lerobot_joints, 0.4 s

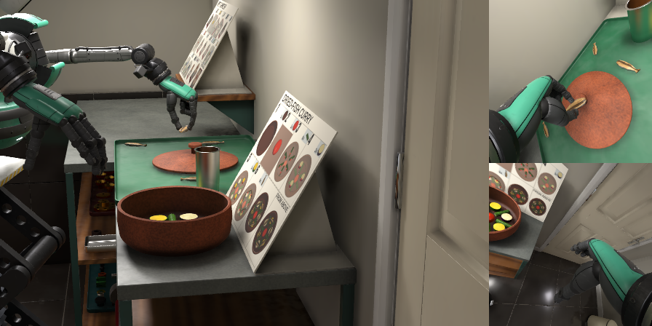R joints 73 128 -52 136 103 -55 17, 340 -400 247, 1 0 -100, 100 0 1, 96, tips 15 -12 123, 21 106 124, 4 106 125, -13 107 122, -28 104 102. L joints 116 118 -109 121 78 -54 -1, 383 488 111, 4 6 -100, -100 8 -3, 6, tips 15 -32 124, 16 -62 126, 7 -44 63, -10 -41 57, -22 -42 51. Torso joints 239. Base. Camera 736 -1566 582, -9 96 -27, 100 9 0
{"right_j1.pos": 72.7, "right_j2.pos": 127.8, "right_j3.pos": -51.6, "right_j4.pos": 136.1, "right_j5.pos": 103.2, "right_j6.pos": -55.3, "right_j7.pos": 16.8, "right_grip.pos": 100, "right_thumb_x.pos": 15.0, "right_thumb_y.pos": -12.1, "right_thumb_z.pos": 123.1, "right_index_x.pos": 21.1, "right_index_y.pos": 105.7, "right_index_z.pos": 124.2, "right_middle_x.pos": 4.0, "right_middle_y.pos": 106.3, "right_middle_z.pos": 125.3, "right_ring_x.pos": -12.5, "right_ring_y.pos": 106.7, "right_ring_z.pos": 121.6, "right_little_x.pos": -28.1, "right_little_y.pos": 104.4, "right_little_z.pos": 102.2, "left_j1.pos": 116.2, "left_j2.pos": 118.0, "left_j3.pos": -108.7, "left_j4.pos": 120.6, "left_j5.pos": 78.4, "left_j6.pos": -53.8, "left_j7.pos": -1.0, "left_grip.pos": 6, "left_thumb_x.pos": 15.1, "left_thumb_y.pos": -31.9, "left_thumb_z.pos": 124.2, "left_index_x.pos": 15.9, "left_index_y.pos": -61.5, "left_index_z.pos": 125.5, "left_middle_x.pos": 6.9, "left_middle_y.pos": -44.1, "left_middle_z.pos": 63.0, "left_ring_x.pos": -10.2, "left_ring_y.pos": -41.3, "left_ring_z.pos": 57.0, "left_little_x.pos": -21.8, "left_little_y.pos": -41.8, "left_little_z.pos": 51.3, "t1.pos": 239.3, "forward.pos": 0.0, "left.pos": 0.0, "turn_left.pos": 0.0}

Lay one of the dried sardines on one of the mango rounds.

{"right_j1.pos": 72.7, "right_j2.pos": 127.8, "right_j3.pos": -51.6, "right_j4.pos": 136.1, "right_j5.pos": 103.3, "right_j6.pos": -55.3, "right_j7.pos": 16.8, "right_grip.pos": 100, "right_thumb_x.pos": 14.9, "right_thumb_y.pos": -12.0, "right_thumb_z.pos": 123.1, "right_index_x.pos": 21.1, "right_index_y.pos": 105.6, "right_index_z.pos": 124.3, "right_middle_x.pos": 3.9, "right_middle_y.pos": 106.3, "right_middle_z.pos": 125.3, "right_ring_x.pos": -12.6, "right_ring_y.pos": 106.7, "right_ring_z.pos": 121.6, "right_little_x.pos": -28.2, "right_little_y.pos": 104.3, "right_little_z.pos": 102.2, "left_j1.pos": 115.2, "left_j2.pos": 101.7, "left_j3.pos": -107.8, "left_j4.pos": 130.2, "left_j5.pos": 61.6, "left_j6.pos": -58.5, "left_j7.pos": 34.7, "left_grip.pos": 0, "left_thumb_x.pos": 17.1, "left_thumb_y.pos": -41.9, "left_thumb_z.pos": 121.3, "left_index_x.pos": 16.7, "left_index_y.pos": -53.2, "left_index_z.pos": 122.7, "left_middle_x.pos": 6.8, "left_middle_y.pos": -45.0, "left_middle_z.pos": 62.2, "left_ring_x.pos": -10.5, "left_ring_y.pos": -42.9, "left_ring_z.pos": 56.0, "left_little_x.pos": -21.4, "left_little_y.pos": -41.5, "left_little_z.pos": 51.6, "t1.pos": 238.9, "forward.pos": 0.0, "left.pos": 0.0, "turn_left.pos": 0.0}
